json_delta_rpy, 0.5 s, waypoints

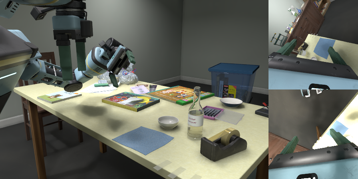R 424 -83 288, 0 0 -100, 0 100 0, 110. L 516 241 219, 27 -87 -40, -57 19 -80, 110. Camera 579 -611 376, -3 97 -25, 100 2 -2

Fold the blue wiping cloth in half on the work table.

{"right": {"position": {"x": 0.1, "y": -0.2, "z": -0.4}}, "left": {"position": {"x": 10.8, "y": -191.5, "z": -65.8}, "rotation": {"roll": 15.9, "pitch": 21.0, "yaw": -12.3}}}
